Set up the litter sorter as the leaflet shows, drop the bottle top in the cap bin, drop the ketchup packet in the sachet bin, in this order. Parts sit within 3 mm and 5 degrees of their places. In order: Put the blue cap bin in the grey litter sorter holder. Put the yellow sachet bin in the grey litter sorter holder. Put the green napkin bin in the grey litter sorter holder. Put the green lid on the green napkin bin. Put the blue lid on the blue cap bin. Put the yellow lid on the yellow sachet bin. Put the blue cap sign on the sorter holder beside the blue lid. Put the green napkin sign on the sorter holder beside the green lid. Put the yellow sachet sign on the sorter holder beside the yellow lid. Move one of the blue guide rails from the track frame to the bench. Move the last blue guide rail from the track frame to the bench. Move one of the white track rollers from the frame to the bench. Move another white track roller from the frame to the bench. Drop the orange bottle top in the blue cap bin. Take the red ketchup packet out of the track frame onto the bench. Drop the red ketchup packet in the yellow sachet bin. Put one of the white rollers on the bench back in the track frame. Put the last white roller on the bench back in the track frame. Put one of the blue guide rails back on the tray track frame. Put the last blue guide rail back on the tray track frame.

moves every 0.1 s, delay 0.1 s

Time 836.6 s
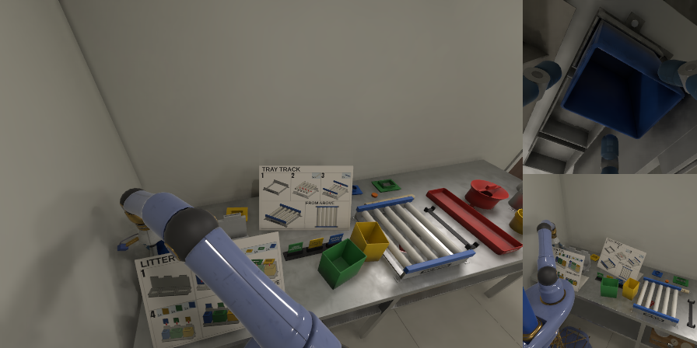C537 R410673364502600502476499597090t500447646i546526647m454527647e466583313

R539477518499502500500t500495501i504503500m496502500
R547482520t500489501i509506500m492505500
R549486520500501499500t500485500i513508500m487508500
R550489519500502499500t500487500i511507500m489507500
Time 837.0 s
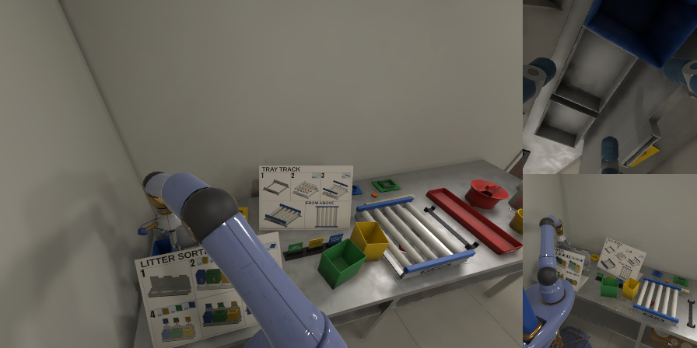C537 R428664373502600501478499598108t500438647i553531647m447531647e477572315

R551492518499502500500i507504500
R551494517499502500500
R552495516
R552495515500501499500
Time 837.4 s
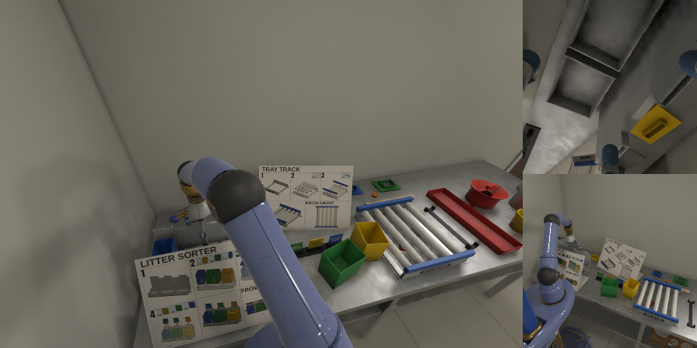C537 R451662380502600501481500598123t500430647i560535647m440535647e489564317

R552495515500502500500
R553497514
R554499513499502499500
R553499512500502499500
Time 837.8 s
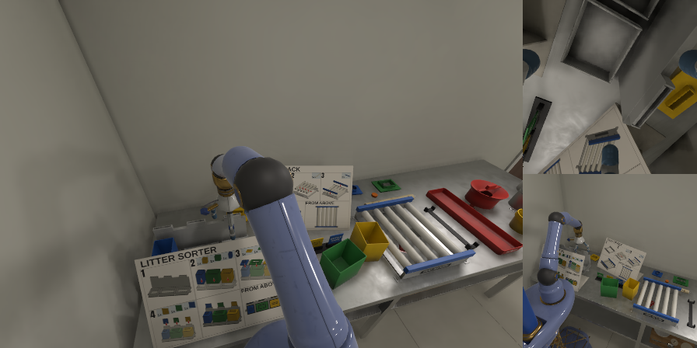C537 R477660387502600500483500599123t500430647i560535647m440535647e499560319

R553500510500502500500
R554500509
R555501509500502500500
R554501508
